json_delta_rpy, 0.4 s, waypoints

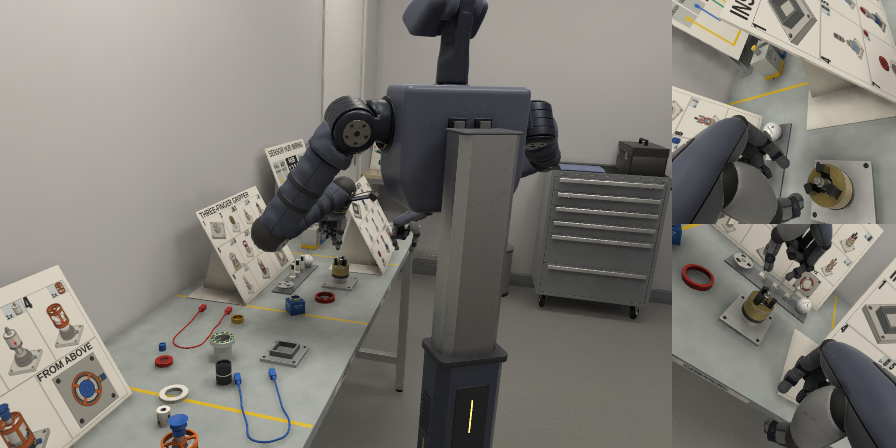R 432 -66 125, 1 0 -100, 53 85 0, 16, tips 15 25 124, 15 69 126, 7 43 74, -10 40 66, -21 39 60. L 462 150 139, -1 1 -100, -100 -4 1, 17, tips 14 -25 124, 15 -69 125, 6 -44 74, -10 -40 66, -21 -39 59. Base. Camera -1066 547 632, 93 -24 -26, -24 -97 2

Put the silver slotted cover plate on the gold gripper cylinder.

{"right": {"position": {"x": -0.1, "y": 0.2, "z": 0.0}, "thumb": {"thumb_x": 0.2, "thumb_y": 0.6, "thumb_z": 0.3}, "index": {"index_x": -0.2, "index_y": -0.5, "index_z": -0.5}, "middle": {"middle_x": 0.0, "middle_y": 0.1, "middle_z": 0.2}, "ring": {"ring_x": 0.0, "ring_y": -0.2, "ring_z": -0.1}, "little": {"little_x": 0.5, "little_y": 0.0, "little_z": -0.7}}, "left": {"position": {"x": -0.3, "y": -0.2, "z": -0.1}, "grip": 0.84, "thumb": {"thumb_x": 0.9, "thumb_y": 33.5, "thumb_z": 0.1}, "index": {"index_x": 4.1, "index_y": -33.0, "index_z": -0.2}, "middle": {"middle_x": -3.1, "middle_y": -52.6, "middle_z": 52.0}, "ring": {"ring_x": 0.0, "ring_y": 0.0, "ring_z": 0.3}, "little": {"little_x": 0.2, "little_y": -0.1, "little_z": 0.0}}}
